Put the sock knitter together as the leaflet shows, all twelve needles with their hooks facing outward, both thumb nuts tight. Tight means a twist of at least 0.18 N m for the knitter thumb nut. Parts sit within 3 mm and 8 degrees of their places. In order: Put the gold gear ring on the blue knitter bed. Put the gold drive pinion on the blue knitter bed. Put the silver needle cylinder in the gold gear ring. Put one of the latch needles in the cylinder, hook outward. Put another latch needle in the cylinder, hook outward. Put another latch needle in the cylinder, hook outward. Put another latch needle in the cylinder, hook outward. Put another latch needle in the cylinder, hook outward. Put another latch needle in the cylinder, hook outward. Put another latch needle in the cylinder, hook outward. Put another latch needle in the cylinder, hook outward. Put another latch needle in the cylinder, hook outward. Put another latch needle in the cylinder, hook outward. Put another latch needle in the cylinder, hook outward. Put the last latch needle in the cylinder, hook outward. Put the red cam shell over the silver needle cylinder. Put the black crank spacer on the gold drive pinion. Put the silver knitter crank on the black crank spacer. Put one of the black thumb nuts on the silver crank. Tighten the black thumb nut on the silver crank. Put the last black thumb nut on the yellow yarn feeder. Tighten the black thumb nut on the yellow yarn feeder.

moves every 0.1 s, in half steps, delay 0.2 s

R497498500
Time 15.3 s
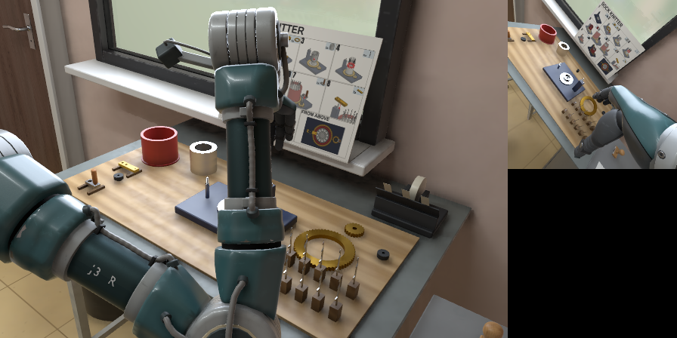C529 R501579399500600500528500596096t515488623i521606624m504606625r487607622l472604602e495598331

hold
R499498504
R499498510504502501500
R502498518507502501500
R502498527509502503500
R505498535511504503500e500506508
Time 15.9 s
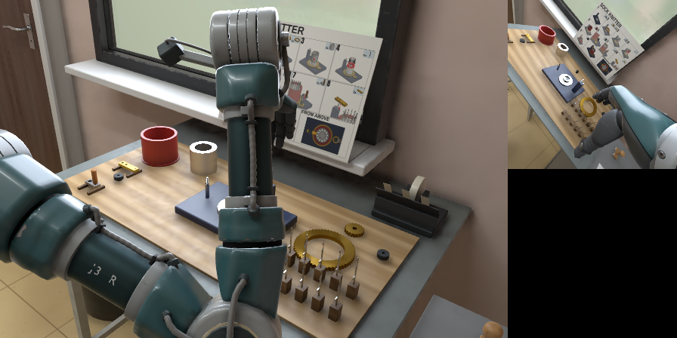C529 R501579401499600502528499596096t515488623i521606624m504606625r487607622l472604602e495597331

R506496542513506504500e502508513
R508494549517506505500e502508516
R508494558519506507500e503506514
R511494563521508507500e503506517
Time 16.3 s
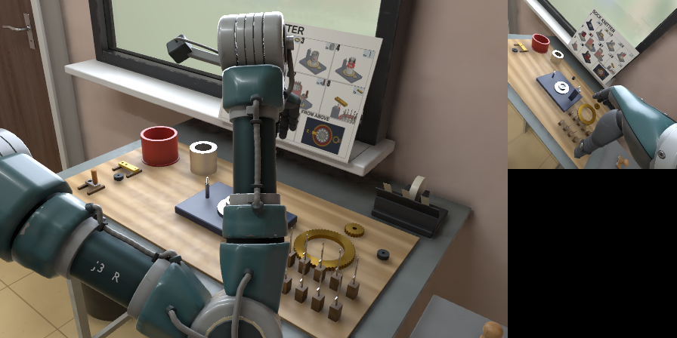C529 R502578409497600509531492595096t515488623i521606624m504606625r487607622l472604602e496598333

R511492569523508505500e503504520
R513490573524508507500e503504520
R513490579527508507500e503502520
R513490582527510507500e505502524
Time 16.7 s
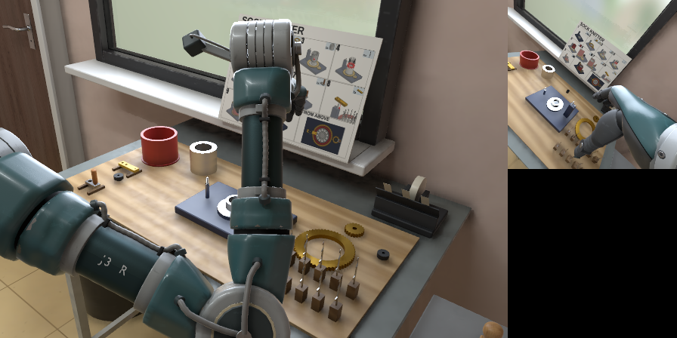C529 R505577423493597524537480591096t515488623i521606624m504606625r487607622l472604602e497598336

R513488585530510507500e505504524
R513486587531508505500e503504525
R512488589531508505500e503504525
R510486590534508505500
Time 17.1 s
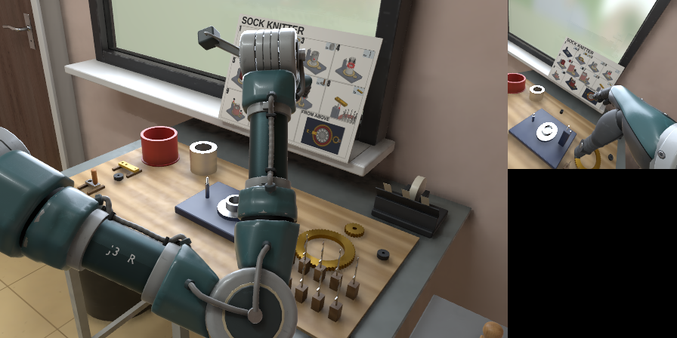C529 R508575441490590542543466583096t515488623i521606624m504606625r487607622l472604602e499597340

R506488589534506505500
R504488588534504502500e505500527
R500488583535502501500e505498524
R496488579535498501500e505496524
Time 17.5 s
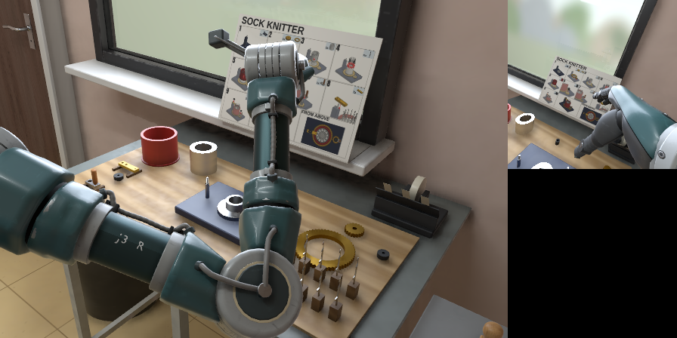C529 R511572460489578561548450572096t515488623i521606624m504606625r487607622l472604602e500596346

R490490577535496501500e505496527
R484492571535494498500e505492527
R477494564535490495500e505492524
R470496557534486494500e505490524
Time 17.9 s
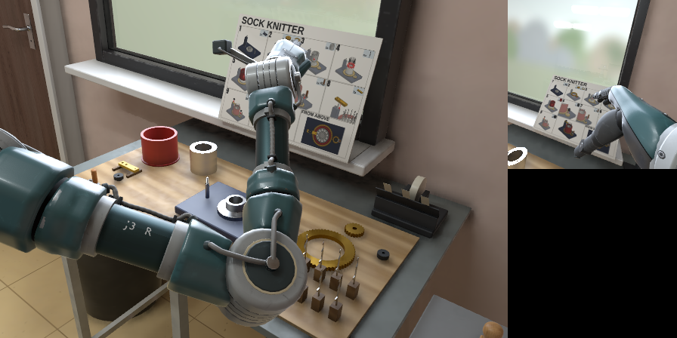C529 R511570478488562577547435559096t515488623i521606624m504606625r487607622l472604602e501594351

R461498552532482492500e503492525
R453500546532478489500e503488531
R443504542529472487500
R431508534527468484500
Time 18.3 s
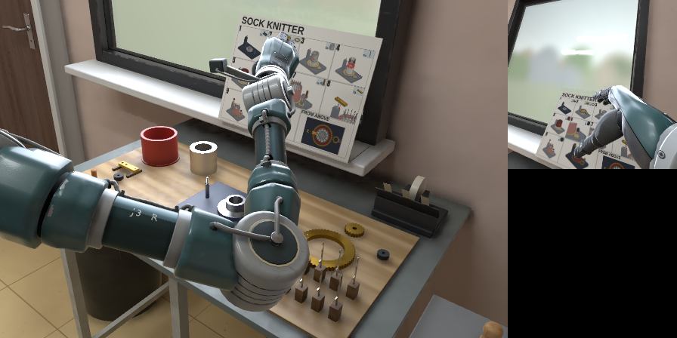C529 R504569490482544588538421547096t515488623i521606624m504606625r487607622l472604602e502593357

R421512527525464480500
R411518520524460476500
R406520515521456470500
R400526506518454464500
